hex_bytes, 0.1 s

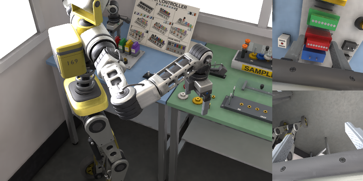R 184 881 918, 0 100 0, 38 0 -92, 110. L -167 1148 1764, 0 100 0, -48 0 -88, 53. Base. Camera 1232, -3 67 75, 100 4 0

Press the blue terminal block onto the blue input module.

80080080080080080000080B8037DC8007F880E780800800800
